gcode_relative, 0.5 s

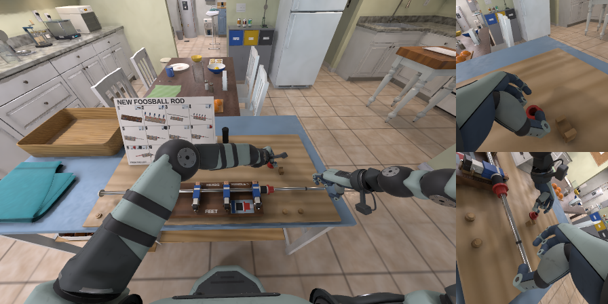R 385 -343 932, -1 0 -100, 86 50 -1, 24, tips 14 14 91, 14 65 92, 5 36 62, -8 34 55. L 573 -233 872, -1 -61 -79, -100 1 0, 22, tips 14 -16 90, 14 -63 91, 6 -37 63, -8 -34 56. Base. Camera 133 -11 1410, 68 -1 -74, -2 -100 -1

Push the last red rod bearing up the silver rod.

T1 G91 G1 X0.2 Y-0.5 Z-0.3 A0.0 B0.0 C0.0 S24.2
T2 G91 G1 X0.0 Y-0.4 Z-0.3 A0.0 B0.0 C0.0 S22.0
M100 (base) -0.1 1.4 0.0
